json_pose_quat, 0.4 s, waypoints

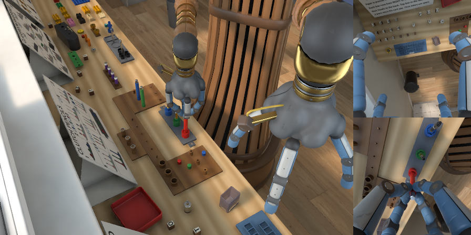R 510 -25 140, 1 0 -100, -54 84 0, 9, tips 0 -13 178, 15 0 179, 0 16 178, -14 0 179. L 849 360 480, 0 0 -100, 0 -100 0, 195, tips 0 110 179, 110 0 179, 0 -110 179, -110 0 179. Camera 1302 361 1020, -61 -33 -72, -45 89 -2
{"right": {"position": [0.510, -0.025, 0.140], "rotation": [0.003, -0.279, 0.960, 0.001], "gripper": 0.009, "thumb": [0.000, -0.013, 0.178], "index": [0.015, 0.000, 0.179], "middle": [0.000, 0.016, 0.178], "ring": [-0.014, 0.000, 0.179]}, "left": {"position": [0.849, 0.360, 0.480], "rotation": [0.000, -1.000, 0.000, 0.001], "gripper": 0.195, "thumb": [0.000, 0.110, 0.179], "index": [0.110, 0.000, 0.179], "middle": [0.000, -0.110, 0.179], "ring": [-0.110, 0.000, 0.179]}}

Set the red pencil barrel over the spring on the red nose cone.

{"right": {"position": [0.510, -0.024, 0.138], "rotation": [0.003, 0.105, 0.994, 0.003], "gripper": 0.000, "thumb": [0.000, -0.005, 0.174], "index": [-0.002, 0.003, 0.169], "middle": [0.000, -0.001, 0.168], "ring": [0.002, 0.002, 0.169]}, "left": {"position": [0.849, 0.359, 0.480], "rotation": [0.001, -1.000, 0.000, 0.001]}}
